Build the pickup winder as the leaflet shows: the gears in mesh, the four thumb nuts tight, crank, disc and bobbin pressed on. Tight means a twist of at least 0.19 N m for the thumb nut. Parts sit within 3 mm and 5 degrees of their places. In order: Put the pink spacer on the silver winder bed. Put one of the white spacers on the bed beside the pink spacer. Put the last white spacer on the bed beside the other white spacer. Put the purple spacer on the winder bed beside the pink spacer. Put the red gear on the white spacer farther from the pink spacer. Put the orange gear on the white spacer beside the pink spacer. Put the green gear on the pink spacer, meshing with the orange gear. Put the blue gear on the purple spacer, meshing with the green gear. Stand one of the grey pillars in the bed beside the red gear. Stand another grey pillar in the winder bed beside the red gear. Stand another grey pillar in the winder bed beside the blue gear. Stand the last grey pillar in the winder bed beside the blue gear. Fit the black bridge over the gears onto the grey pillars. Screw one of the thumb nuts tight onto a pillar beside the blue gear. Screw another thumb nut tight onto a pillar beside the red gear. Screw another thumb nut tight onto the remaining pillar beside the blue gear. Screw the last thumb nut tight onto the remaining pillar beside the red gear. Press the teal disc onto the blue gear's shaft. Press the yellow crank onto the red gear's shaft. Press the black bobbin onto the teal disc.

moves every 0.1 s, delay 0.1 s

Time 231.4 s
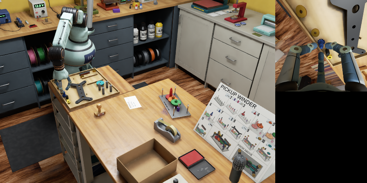C534 R389741609501600500589499454026t500479646i518511646m481511647e394649691

R500511500
R500511500
R500509500
R500505500
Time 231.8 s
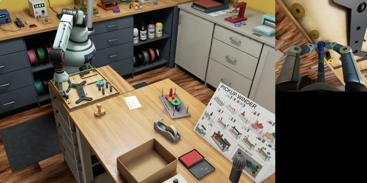C534 R389745609501600500589499454026t500479646i518511646m481511647e394651690

hold
hold
Rt500505500i497497500m505497500
hold
Rt500505500i496498500m505497500
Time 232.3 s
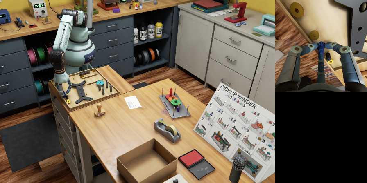C534 R389746609501600500589499454020t500482647i516509646m484509647e394652690

Rt500505500i496498500m505497499
Rt500505500i496498500m505497499
Rt500505500i496498500m505497500
Rt500501500i499499500m501500500
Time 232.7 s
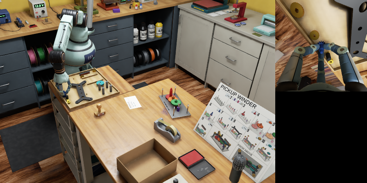C534 R389746609501600500589499454011t500487647i513508647m489506647e394652690

Rt500505497i493496496m507496496
Rt500510494i487492492m513493491
Rt500513493i484490490m516491490
Ri484491490
Rt500511494m514492491
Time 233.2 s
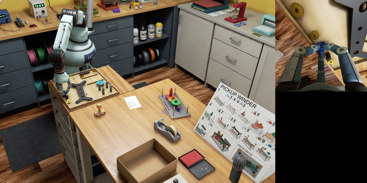C534 R389746609501600500589499454008t500489646i512507646m490505646e394652690

hold
Rm514493491
hold
hold
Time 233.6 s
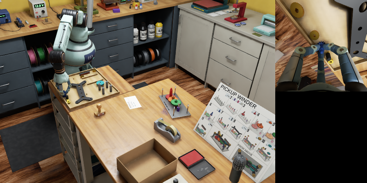C534 R389746609501600500589499454008t500489646i512507646m490505646e394652690

R500498500
R500496500
R500494500
R500492500
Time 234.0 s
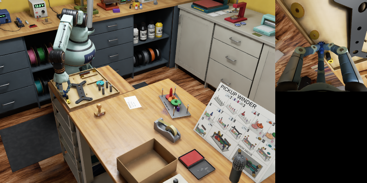C534 R389745609501600500589499454008t500489646i512507646m490505645e394651690

R500491500
R499489500
R499482500
R500475500
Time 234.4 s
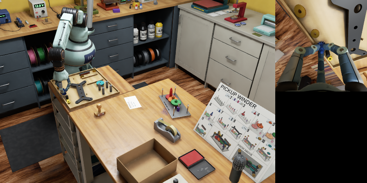C534 R389740609501600500589499454008t500489646i512507646m490505645e394648692

R501471500
R499472502501499500500i484490490m514494492
R489479509501492500500
R479486517500485500500
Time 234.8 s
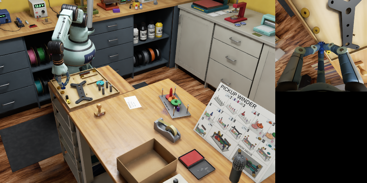C534 R388729610501600500590500456008t500489646i512507646m490505645e393642694

R473490521500483500500
R473492522500482500500
R473492522501482500500
R472491521501482500500
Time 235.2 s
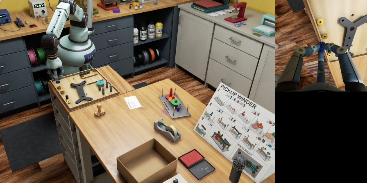C534 R377725619501600500598499480008t500489646i512507646m490505645e389632701

R473491521500482500500
R473491521500482500500
R473490521501482500500
R475490521501483500500
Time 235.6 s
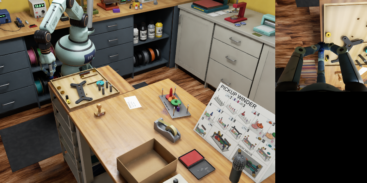C534 R366721627501600500600499504008t500489646i512507646m490505645e386626705

R479492517500486501500
R484495511500490501500
R492498505
hold
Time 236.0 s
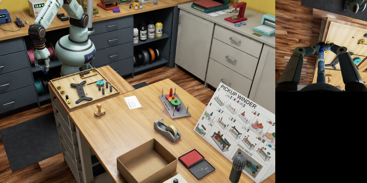C534 R357718634501600501597499525008t500489646i512507646m490505645e383622710

hold
hold
hold
B501501500
B502504500
